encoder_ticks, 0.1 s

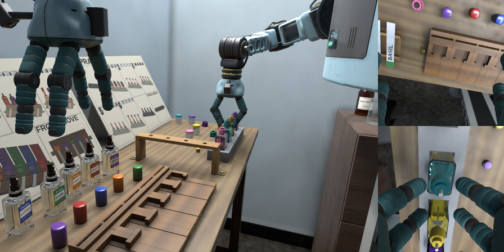R joints 61 75 -80 136 -108 83 -112, 328 -243 86, 0 0 -100, 99 -12 0, 27, tips 18 -22 131, 19 22 131, -19 22 131, -19 -22 131. L joints 89 49 -81 83 -92 98 -57, 538 284 220, 0 0 -100, 0 -100 0, 112, tips 19 66 131, 19 -66 131, -19 -66 131, -19 66 131. Torso joints 689. Base. Camera 349 613 301, 11 -96 -27, -99 -13 4
2743,2901,1137,3594,817,2990,779,27,18,-22,131,19,22,131,-19,22,131,-19,-22,131,3063,2611,1125,2993,1006,3164,1405,112,19,66,131,19,-66,131,-19,-66,131,-19,66,131,689,0,0,2048

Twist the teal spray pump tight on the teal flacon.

2756,2879,1133,3568,823,2995,381,27,18,-21,131,19,22,131,-19,22,131,-19,-22,131,3063,2611,1125,2994,1006,3164,1405,112,19,66,131,19,-66,131,-19,-66,131,-19,66,131,689,0,0,2048
